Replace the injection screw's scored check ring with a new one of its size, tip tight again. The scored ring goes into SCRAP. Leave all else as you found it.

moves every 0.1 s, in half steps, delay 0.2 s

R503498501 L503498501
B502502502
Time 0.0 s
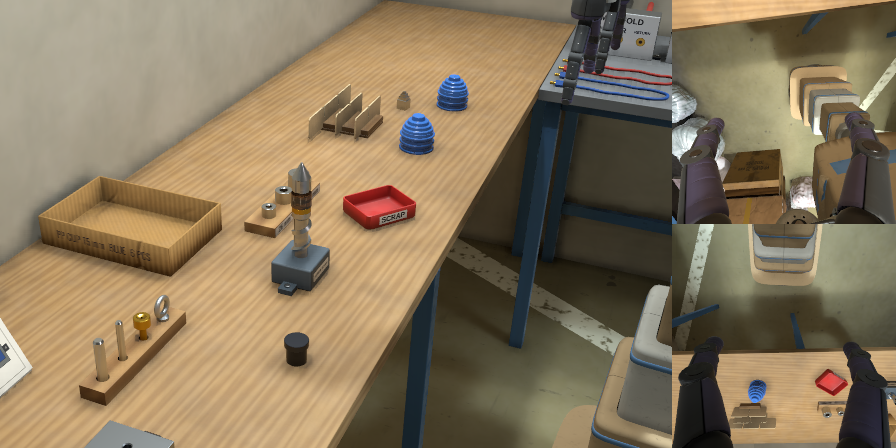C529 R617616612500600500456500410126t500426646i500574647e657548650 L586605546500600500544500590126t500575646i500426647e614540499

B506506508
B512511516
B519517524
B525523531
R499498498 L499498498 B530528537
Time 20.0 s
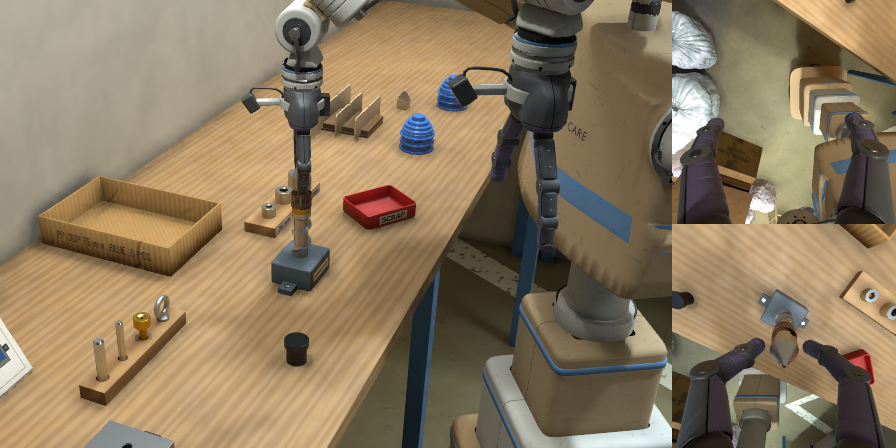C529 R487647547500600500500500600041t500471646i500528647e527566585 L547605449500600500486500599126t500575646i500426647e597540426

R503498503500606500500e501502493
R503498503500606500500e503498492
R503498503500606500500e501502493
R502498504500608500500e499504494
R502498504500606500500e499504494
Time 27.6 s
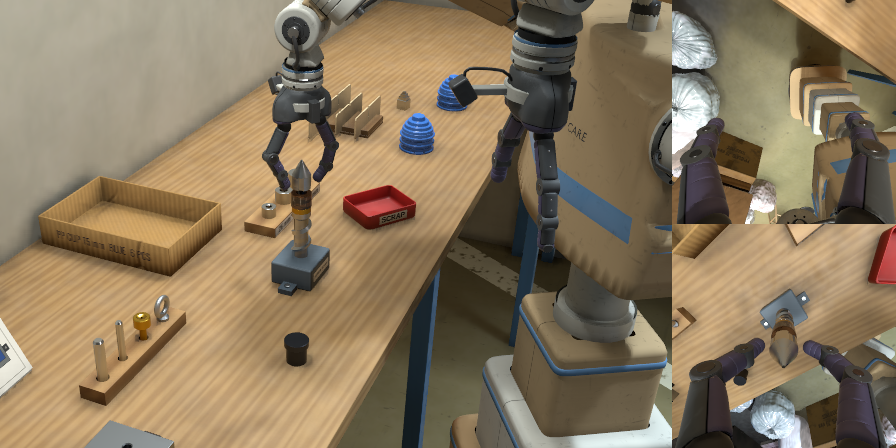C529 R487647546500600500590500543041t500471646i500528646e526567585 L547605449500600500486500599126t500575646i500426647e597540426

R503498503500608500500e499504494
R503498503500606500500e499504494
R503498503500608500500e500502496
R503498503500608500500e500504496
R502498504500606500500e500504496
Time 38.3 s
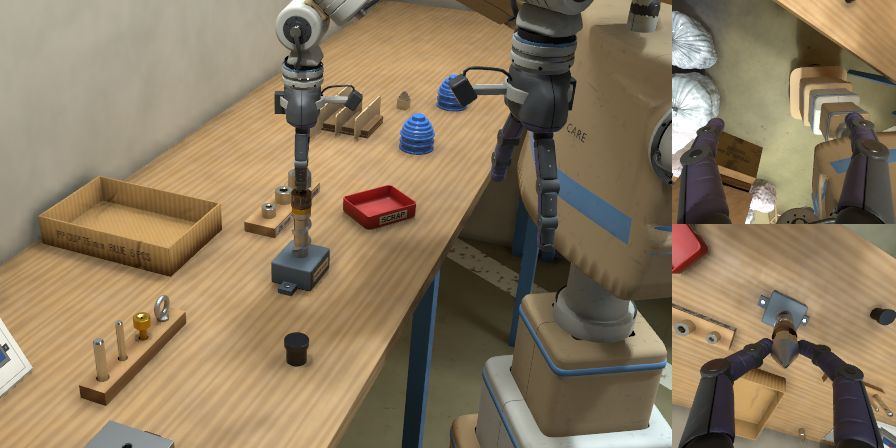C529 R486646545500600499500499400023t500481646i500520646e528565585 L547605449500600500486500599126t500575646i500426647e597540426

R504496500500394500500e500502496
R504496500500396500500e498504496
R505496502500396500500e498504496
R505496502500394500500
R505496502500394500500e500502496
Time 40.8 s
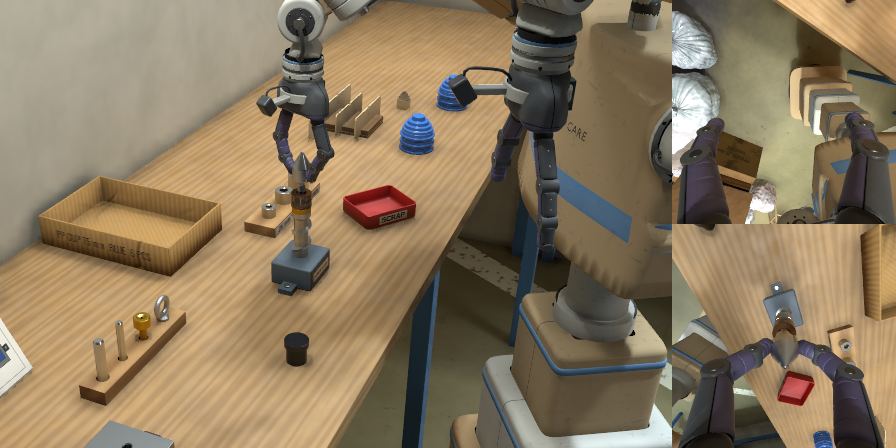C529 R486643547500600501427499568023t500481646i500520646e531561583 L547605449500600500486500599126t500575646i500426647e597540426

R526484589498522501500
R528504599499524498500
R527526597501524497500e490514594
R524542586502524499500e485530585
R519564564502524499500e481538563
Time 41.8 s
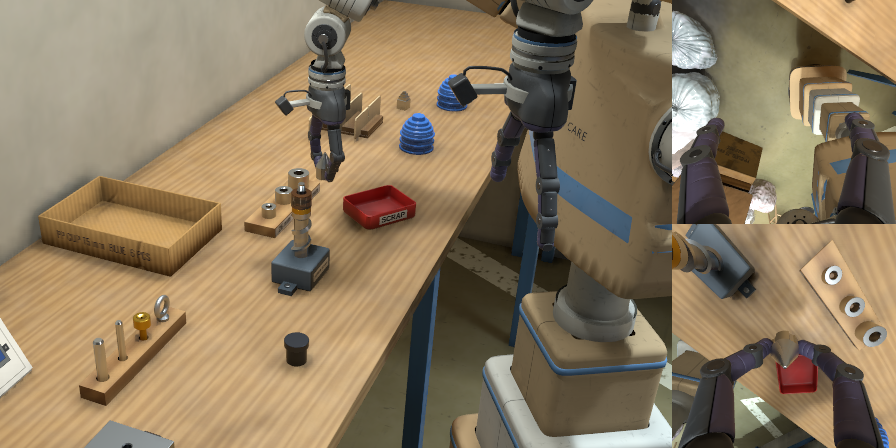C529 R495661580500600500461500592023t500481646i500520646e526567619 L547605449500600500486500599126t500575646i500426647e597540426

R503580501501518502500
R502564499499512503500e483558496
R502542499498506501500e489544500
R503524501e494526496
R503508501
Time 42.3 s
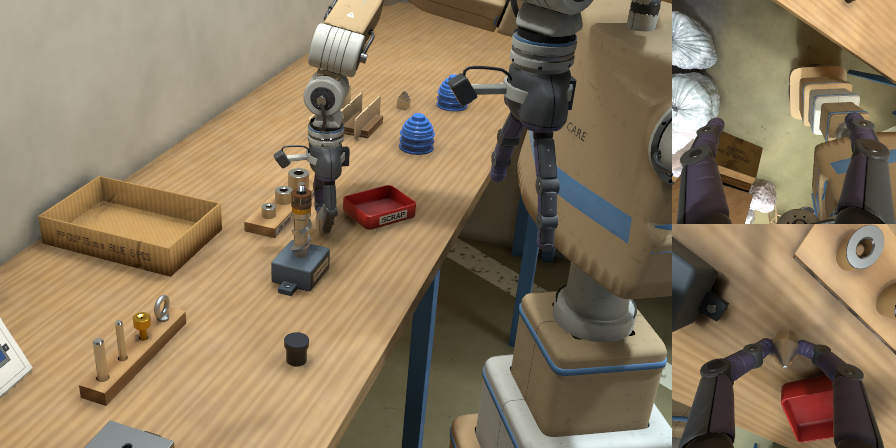C529 R496685580501600501477500597023t500481646i500520646e520584619 L547605449500600500486500599126t500575646i500426647e597540426

R503500501
hold
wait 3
R499498498
hold
hold
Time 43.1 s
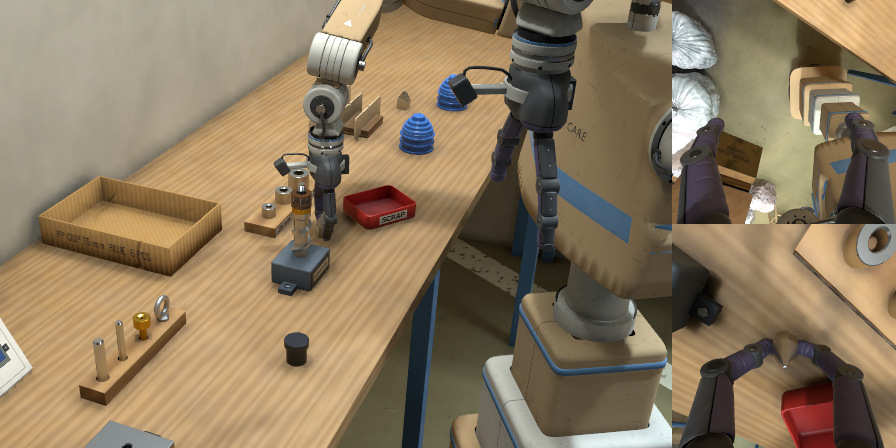C529 R496687580500600500477500597023t500481646i500520646e519588619 L547605449500600500486500599126t500575646i500426647e597540426

hold
R503498501500502500500t500512496i500483494
R503498501500504500500t500499500i500499500
R503498501500504500500t500498500i500502500
R503492501500504500500t500496500i500504500
R503470501t500490500i500510500
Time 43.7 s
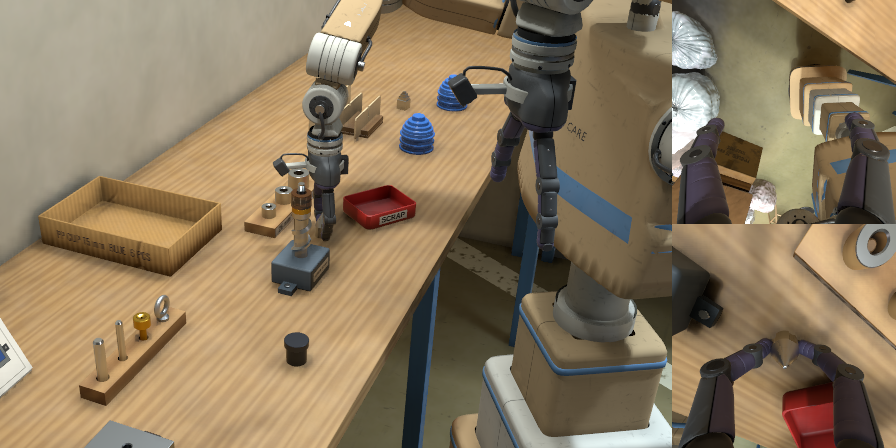C529 R495687580500600500479500598024t500480646i500521647e519588619 L547605449500600500486500599126t500575646i500426647e597540426

R504444500501502502500t500487500i500513500
R504418498500510500500t500491500i500508500
R502402499500518500500
R500396500500524500500
R501394497501530497500
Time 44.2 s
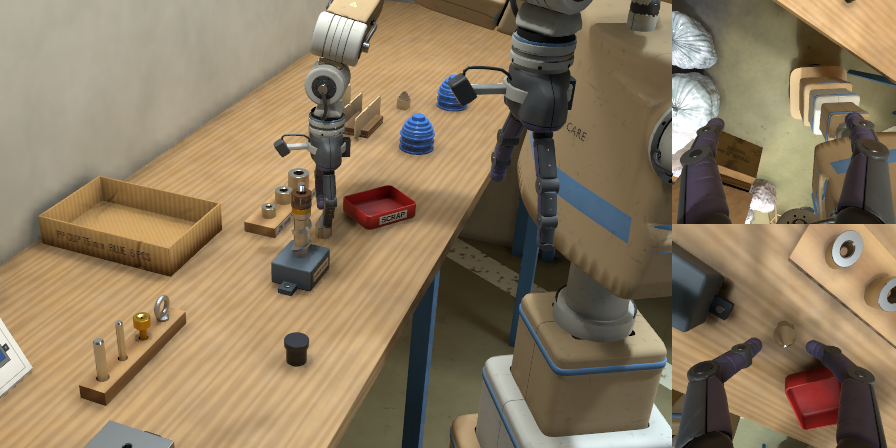C529 R496676580500600500484500599050t500467646i500533647e521581621 L547605449500600500486500599126t500575646i500426647e597540426

R498394490501532497500e527432477
R496398480500532500500e528430464
R493412459500530500500e521442443
R486430438502530499500e511460419
R481462421502530499500e499488402
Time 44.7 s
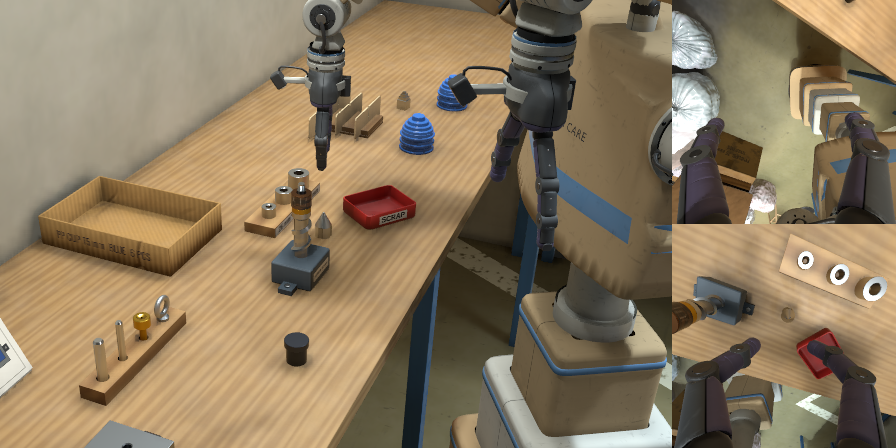C529 R495648577500600500511500599050t500466646i500533647e528564619 L547605449500600500486500599126t500575646i500426647e597540426

R479488407500532500500e497504392
R478508405500530500500e496520391
R480522413498530501500e493534398 L503496503
R486548443498528501500
R495566478499524503500
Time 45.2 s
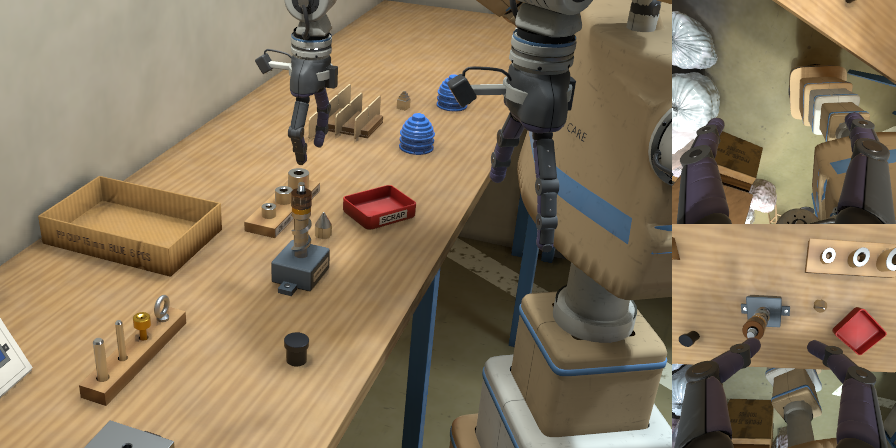C529 R489639555501600501539499592050t500466646i500533647e529560593 L547605449500600500486500599126t500575646i500426647e597540426

R498558496499518503500
R501538502498512501500
R503516501498506501500
hold
hold
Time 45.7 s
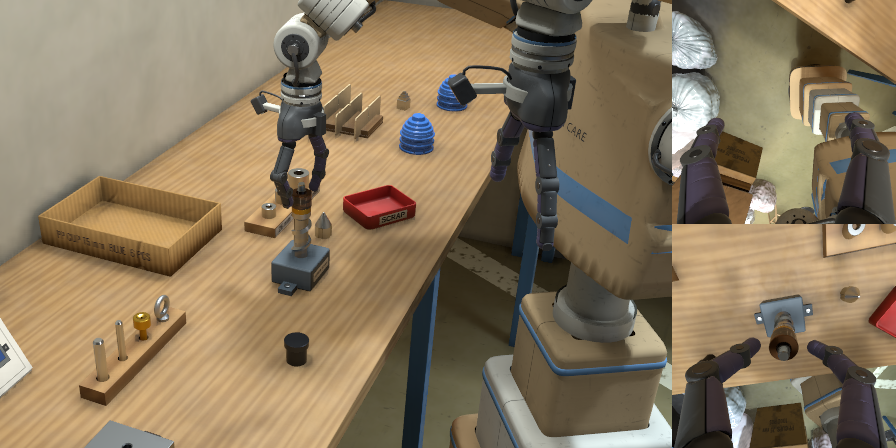C529 R487653547501600500557499582050t500466646i500533647e525571585 L547605450500600500486500599126t500575646i500426647e597540426

hold
hold
hold
R504498505
R505498507
R502498506
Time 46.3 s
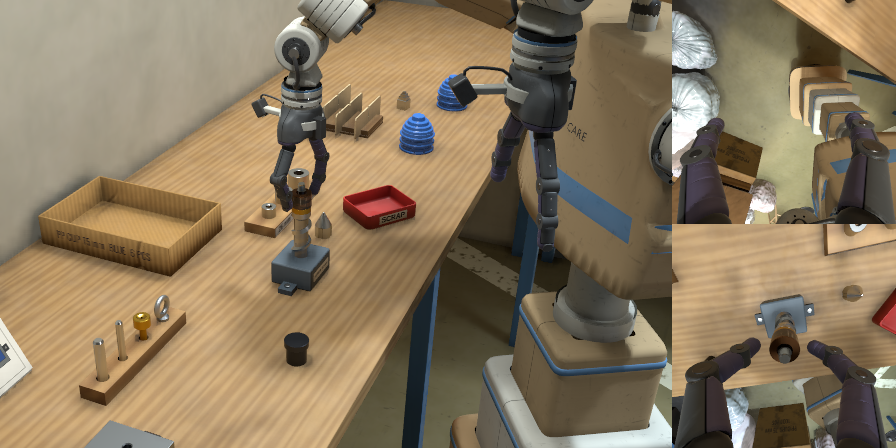C529 R487654547500600500558500582050t500466646i500533647e524571585 L547605449500600500486500599126t500575646i500426647e597540426

hold
hold
hold
R503498503t500506500i500495500
hold
Rt500506500i500495500
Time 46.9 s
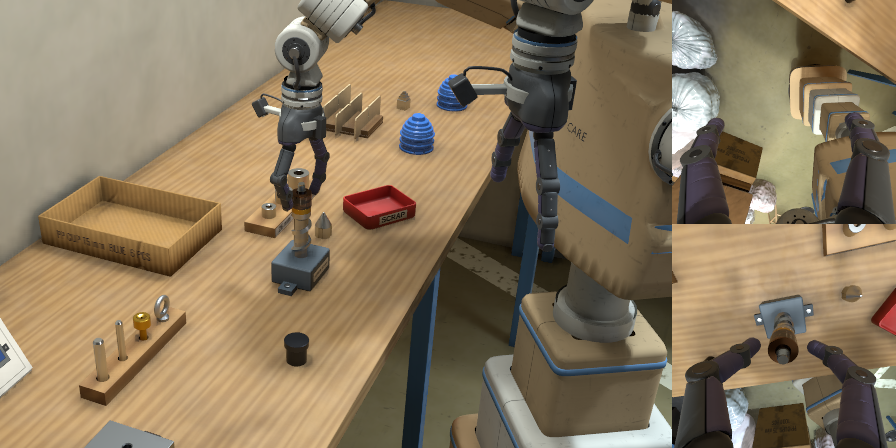C529 R487654547500600500558500582050t500467646i500533647e524571586 L547605449500600500486500599126t500575646i500426647e597540426

Rt500506500i500495500
Rt500506500i500495500
Rt500506500i500495500
Rt500501500i500495500
Ri500495500
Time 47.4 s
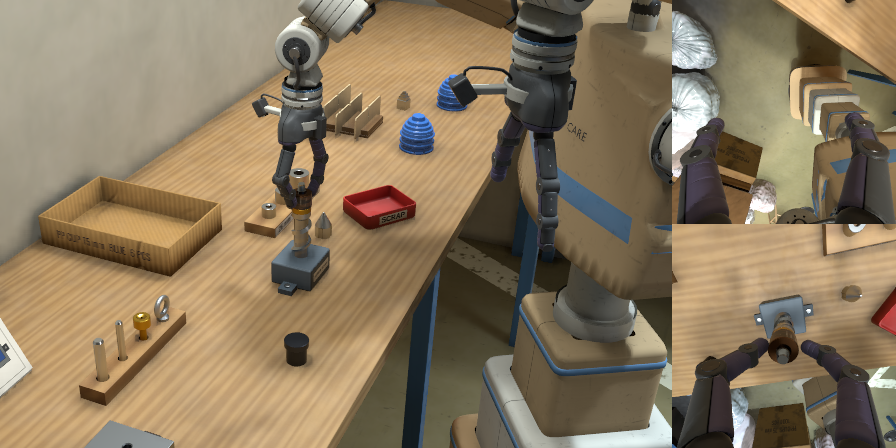C529 R487654547500600500558500582034t500476646i500526647e524571586 L547605449500600500486500599126t500575646i500426647e597540426

Ri500494500
Rt500509497i500492497
Rt500515495i500484494
Rt500520493i500477490
R503488503
R505470502i500476490
R506444504500502500500
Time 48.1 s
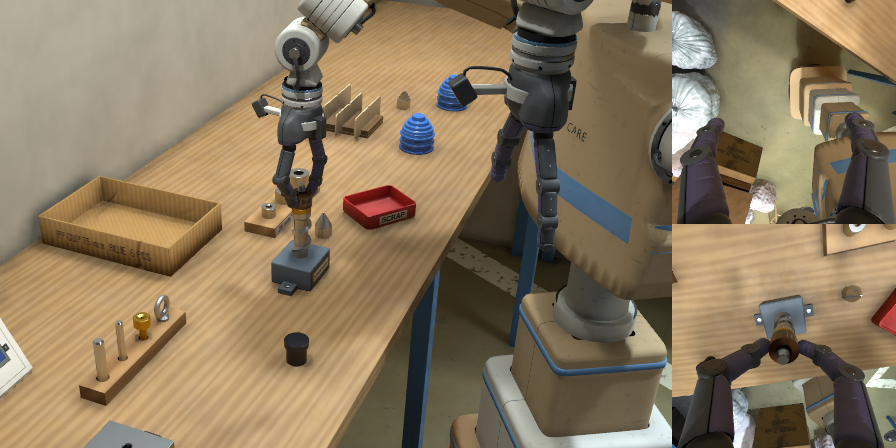C529 R487654547500600500558500582026t500478646i500521647e524571586 L547605449500600500486500599126t500575646i500426647e597540426

R508420509500508500500
R520432531500516500500e521456519
R540476561500524500500e506466574
R552510584500530500500e500478605
R556528589500532500500e500494605
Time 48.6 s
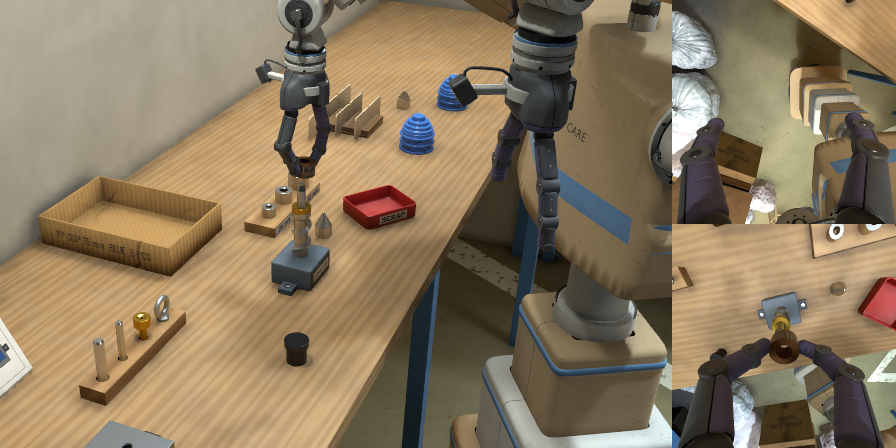C529 R489640549500600500563500578026t500479646i500521646e529562588 L547605449500600500486500599126t500575646i500426647e597540426

R558534588499532498500
R559534586499532498500
R559532586501532497500
R559532586501532497500
R555534583501532497500
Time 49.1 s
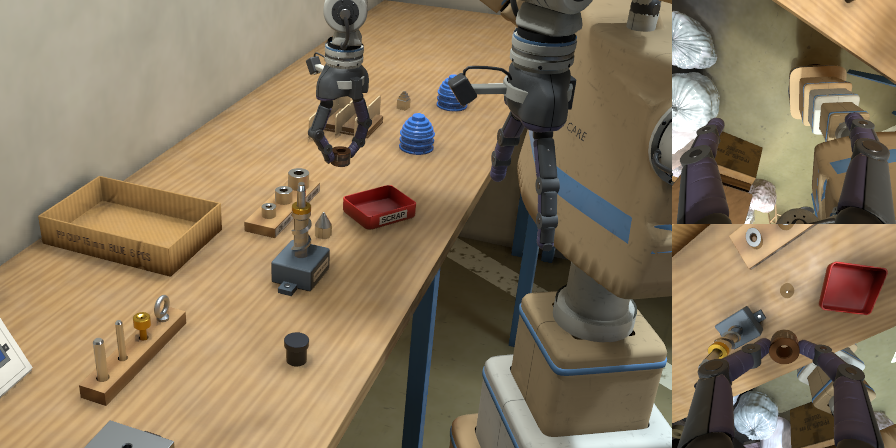C529 R504647572500600499583501556026t500479646i500521646e529561618 L547605449500600500486500599126t500575646i500426647e597540426

R553540582502530499500
R547554573502530499500
R538572558499532498500
R526576535499528498500
R513566516502522499500
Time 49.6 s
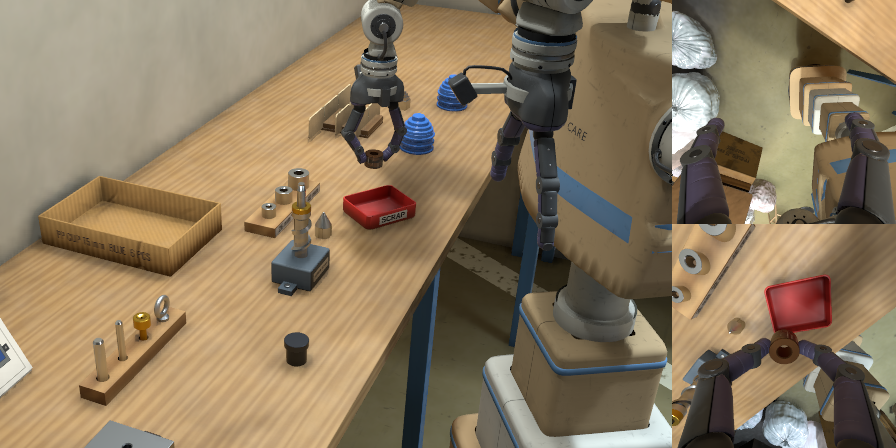C529 R518660594500600500596500529026t500479646i500521646e535570641 L547605450500600500486500599126t500575646i500426647e597540426

R506542504503514501500
R504516498501506502500
hold
R502496499
R501496502500500500500
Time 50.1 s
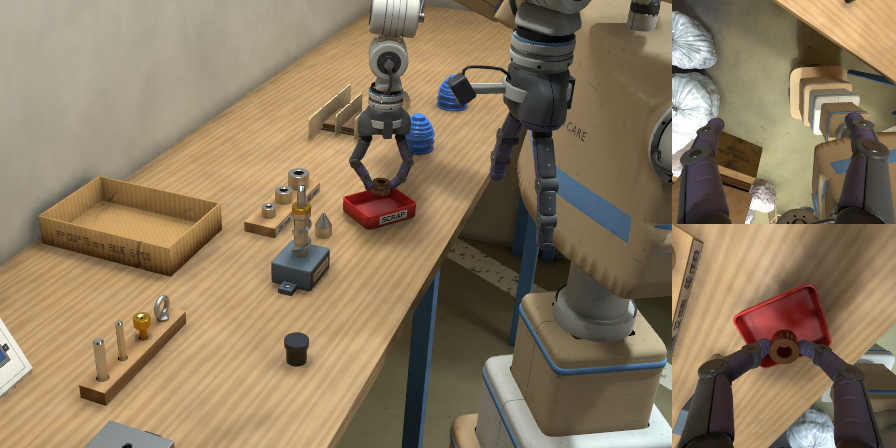C529 R522675599500600500599500512026t500479646i500521646e533580645 L547605450500600500486500599126t500575646i500426647e597540426

hold
R502504504
R501520513
R499532513
R501540508
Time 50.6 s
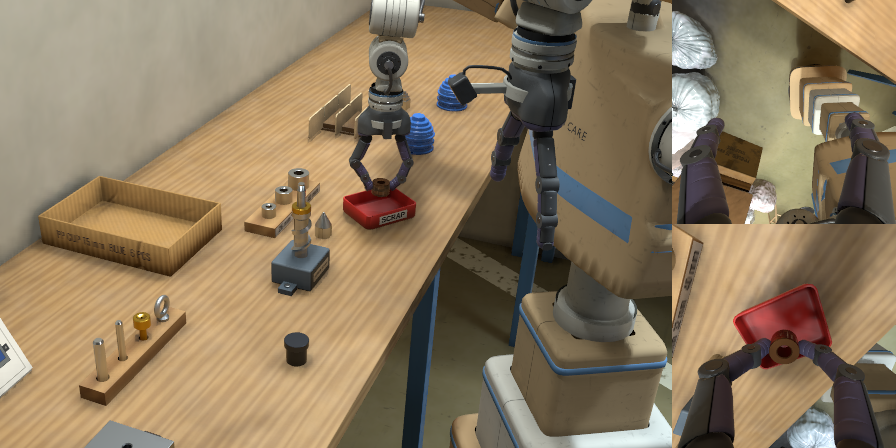C529 R522675599500600500599500511026t500479646i500521646e533581645 L547605450500600500486500599126t500575646i500426647e597540426

R503534501
R504522498
R504510498
R503502501
hold
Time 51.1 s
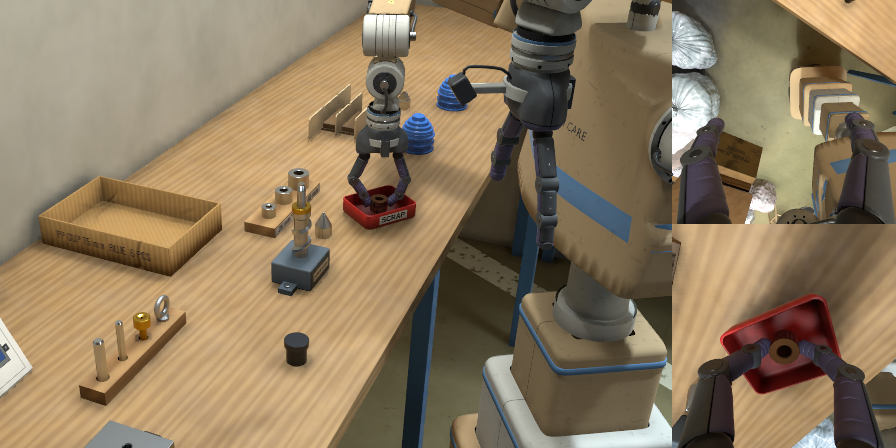C529 R521685601501600500599500511026t500479646i500521646e531587645 L547605450500600500486500599126t500575646i500426647e597540426

hold
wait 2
R501498497
R500496496
hold
hold
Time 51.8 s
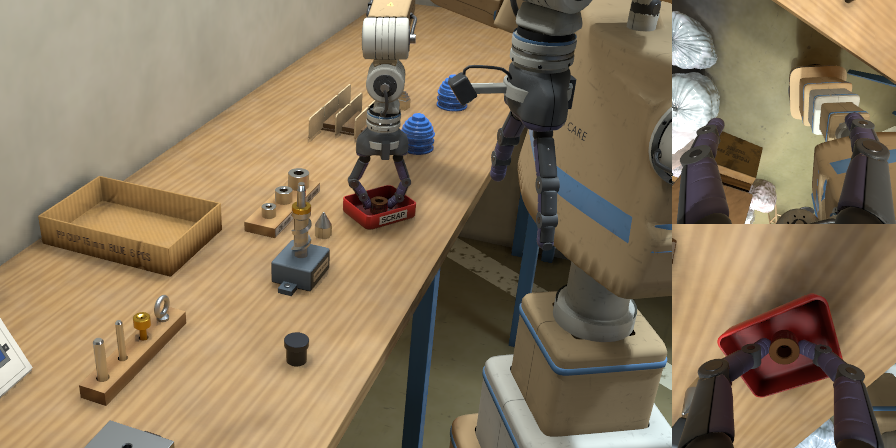C529 R521685601500600500599500511026t500479646i500521646e531588645 L547605450500600500486500599126t500575646i500426647e597540426

hold
R502498499500502500500t500509497i500487496
R502498499500504500500t500501500i500499500
R504496498t500498500i500502500
R504490500500502500500t500496500i500504500
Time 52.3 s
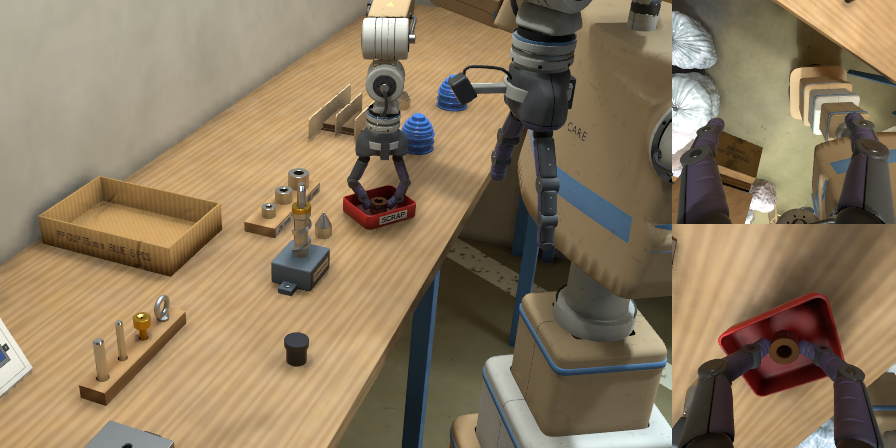C529 R521685601500600500599500510027t500479646i500522647e531588645 L547605450500600500486500599126t500575646i500426647e597540426

R504468500500502500500t500490500i500510500
R499442498500502500500t500489500i500511500e513460505
R484420498500508500500t500493500i500507500e517448499
R462414499500516500500
R432438499500520500500
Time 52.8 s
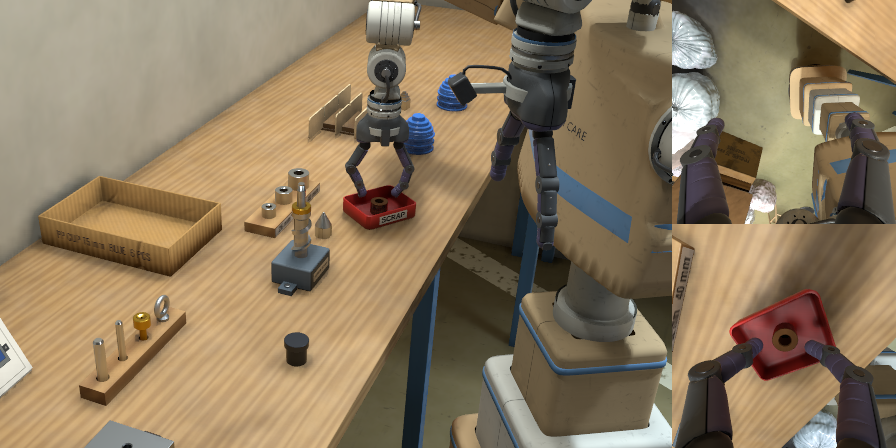C529 R521677600500600500600500508048t500468646i500532647e533583646 L547605450500600500486500599126t500575646i500426647e597540426

R408470499501520497500
R397488499502522499500
R394494498501522502500
R396500497501520502500e463504435
R401508497501520502500e462510427
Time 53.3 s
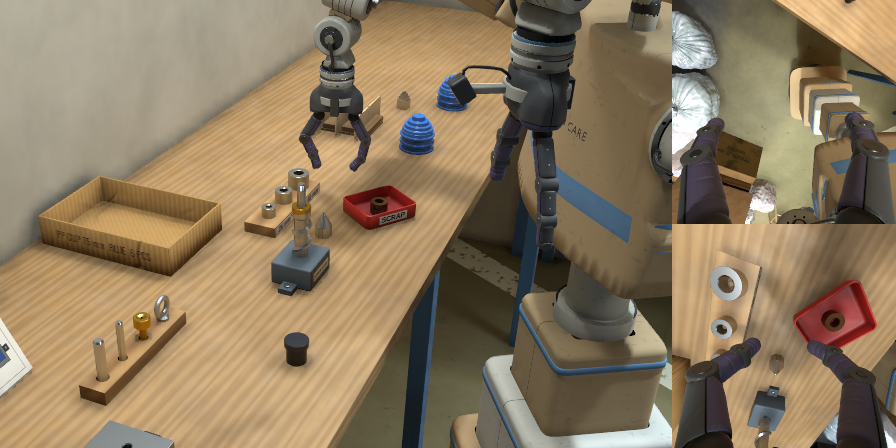C529 R498666600501600500599499488050t500467646i500533647e531577640 L547605450500600500486500599126t500575646i500426647e597540426

R429522498502518504500
R459532500502514504500
R484522503
hold
R503500501499500503500
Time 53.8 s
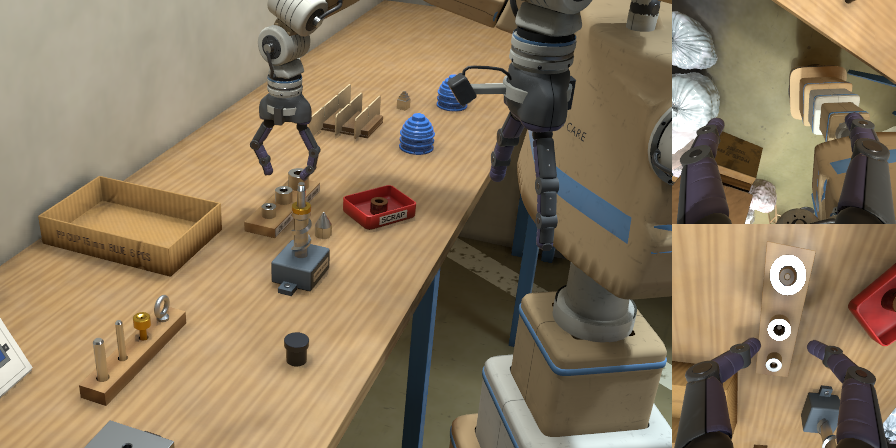C529 R478671600501600500596499473050t500467646i500533647e522581625 L547605450500600500486500599126t500575646i500426647e597540426

hold
R502498499
R503502501
R500522504
R500542509
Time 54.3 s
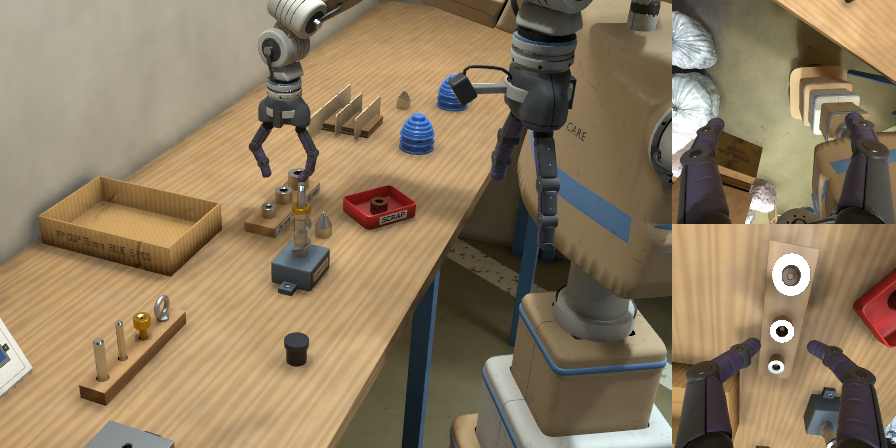C529 R478671600500600500596500473050t500467646i500533647e522582625 L547605450500600500486500599126t500575646i500426647e597540426

R499544507
R502532504
R503514501
hold
hold
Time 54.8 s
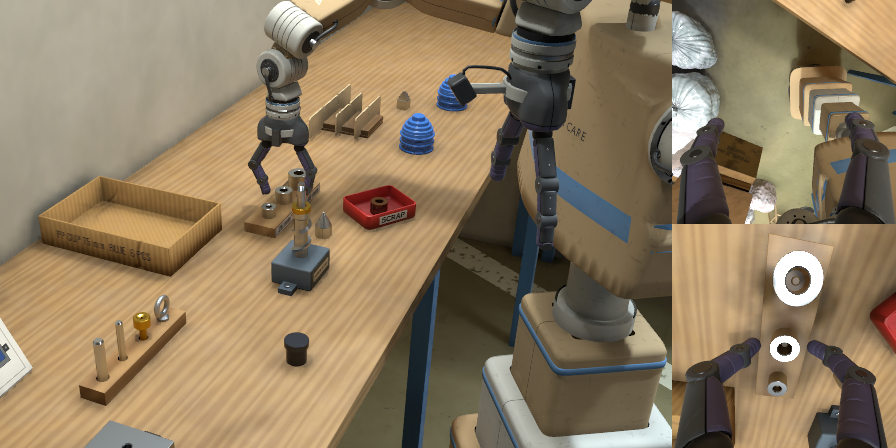C529 R477681601501600500596499473050t500467646i500533647e521587625 L547605450500600500486500599126t500575646i500426647e597540426

hold
Rt500506500i500495500
hold
Rt500506500i500494500
Rt500506500i500494500
Rt500506500i500494500
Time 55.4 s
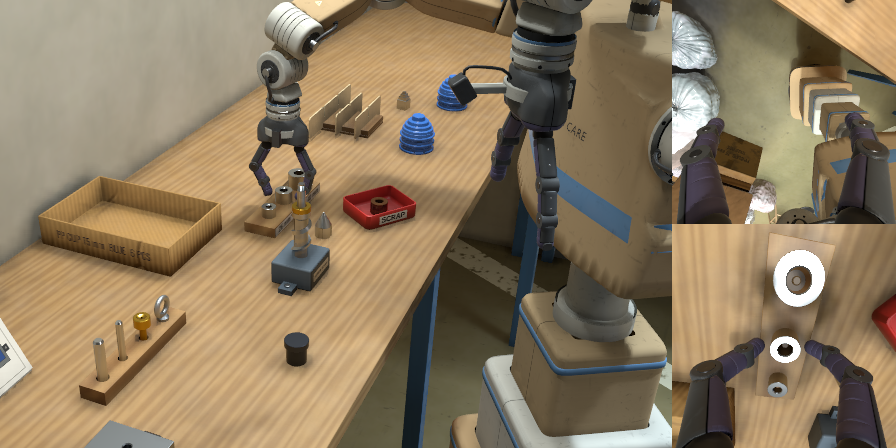C529 R477681601500600500596500473041t500472646i500529647e521588625 L547605450500600500486500599126t500575646i500426647e597540426

Rt500506500i500494500
Rt500506500i500494500
Rt500502499i500498499
Rt500509496i500486495
Rt500517493i500475490
R504494500t500522490i500468485
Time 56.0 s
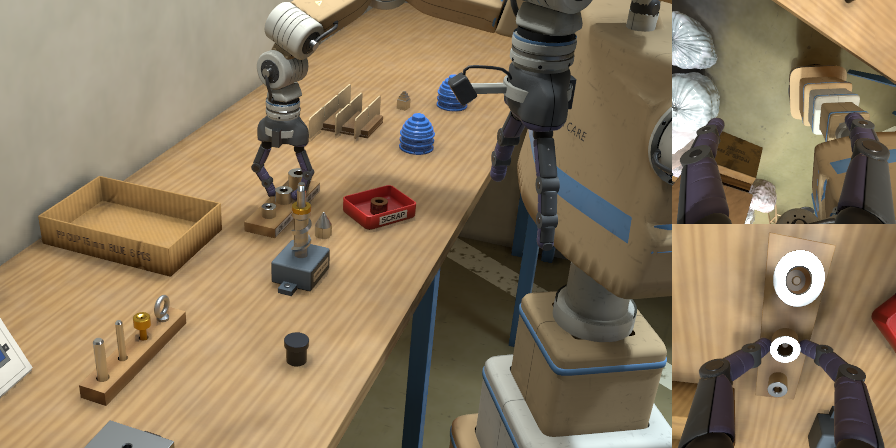C529 R477681601500600500596500473029t500478647i500524647e521588625 L547605450500600500486500599126t500575646i500426647e597540426

R504478500t500521491
R504458498500498500500t500521491i500468485
R504434489500488500500
R506416478500478500500
R509412461500472500500
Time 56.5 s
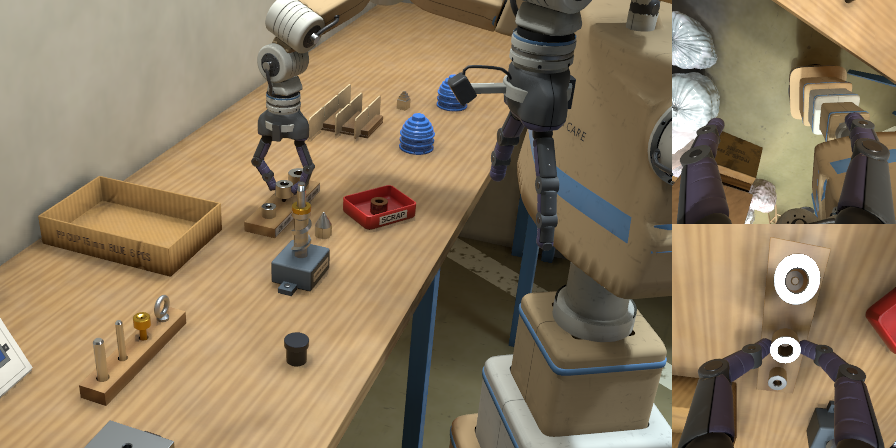C529 R477677601500600500596500474026t500480645i500522646e521585626 L547605450500600500486500599126t500575646i500426647e597540426

R515416443502470499500
R515424435502468499500
R515428428499468498500
R516428426499468498500e513452434
R518432427500468500500e517452429
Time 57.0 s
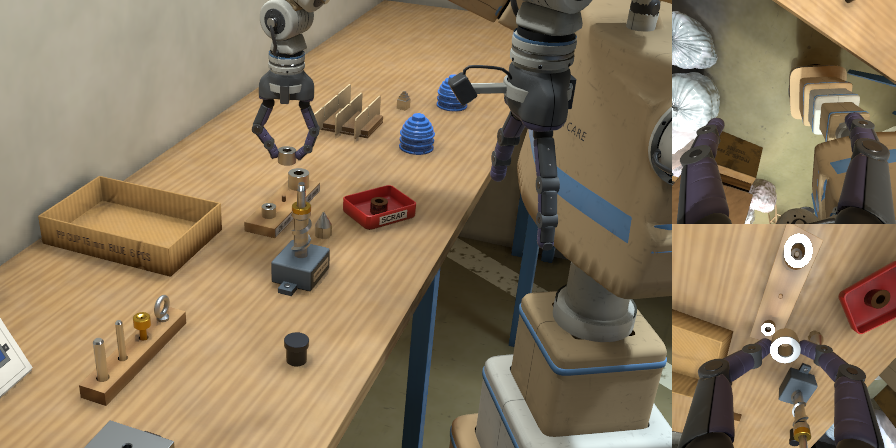C529 R480655589500600500600500500026t500480645i500522646e524572618 L547605450500600500486500599126t500575646i500426647e597540426

R520438421500466500500
R521448417500468500500
R520468411500468500500
R520488406499468498500
R517504414499470498500
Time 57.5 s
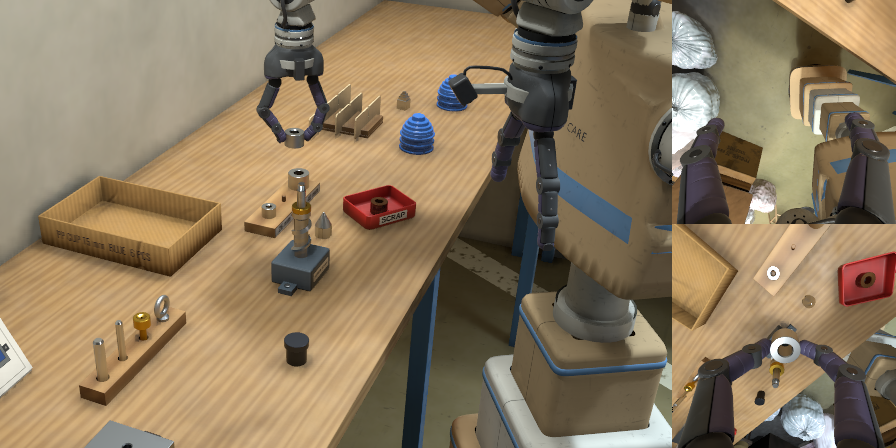C529 R484638568500600500595500530026t500480645i500522646e528561600 L547605449500600500486500599126t500575646i500426647e597540426

R515512428498474501500
R511516456498482501500
R508518483498490501500
R504518498498494501500
R503516501498494501500
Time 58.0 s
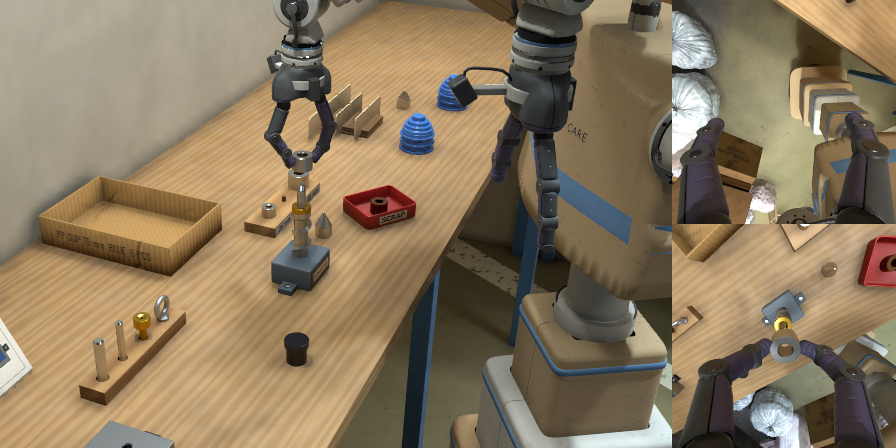C529 R487639547501600501584499554026t500480645i500522646e530563583 L547605449500600500486500599126t500575646i500426647e597540426

R503510503
R503500503500498500500
hold
hold
R502498504
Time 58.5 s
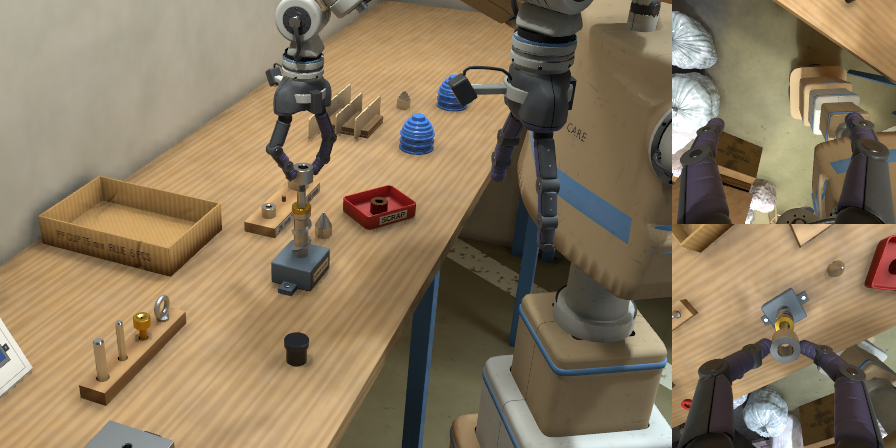C529 R488643546501600500582500557026t500480645i500522646e529564583 L547605449500600500486500599126t500575646i500426647e597540426

hold
R503500503
R503502501
R500506500
R501512502
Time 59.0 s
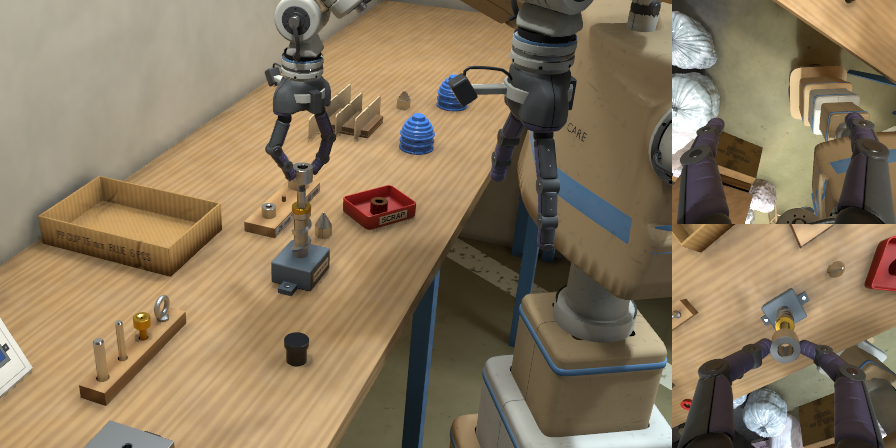C529 R487643546501600500582500558026t500480645i500522646e529564583 L547605449500600500486500599126t500575646i500426647e597540426

R502520504
R503524503
R503528503
R503530503
R503524501
